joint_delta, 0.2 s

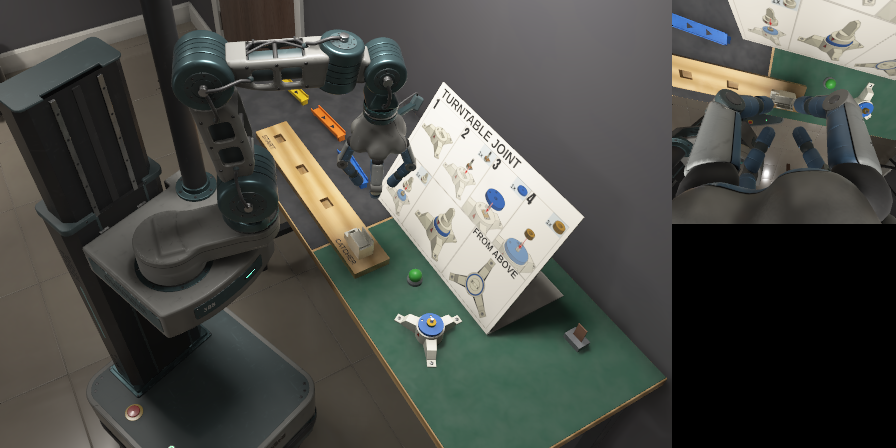R joints -60 12 -17 118 0 80 99, 306 325 1021, 0 0 -100, 62 -78 0, 44, tips 0 -32 157, 31 0 157, 0 31 157, -32 0 157. Torso joints 527. Base. Camera 853 -416 1959, -43 49 -76, 75 66 0

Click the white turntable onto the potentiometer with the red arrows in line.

R454447508494501499442501t500500500i500500500m500500500r500500500 B500500500
